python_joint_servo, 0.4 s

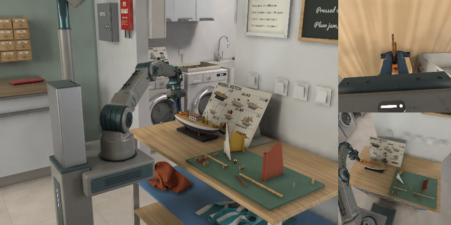R joints -40 63 -12 43 1 81 -59, 630 369 104, 0 -20 -98, 100 4 -1, 11. Torso joints 553. Camera -511 -1269 671, 53 80 -28, 84 -55 0
arm.servo_j([-0.703, 1.108, -0.214, 0.746, 0.024, 1.408, -1.022])
arm.gripper.move(0.011)
torso.move(0.553)

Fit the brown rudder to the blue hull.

arm.servo_j([-0.703, 1.119, -0.212, 0.754, 0.024, 1.390, -1.019])
arm.gripper.move(0.000)
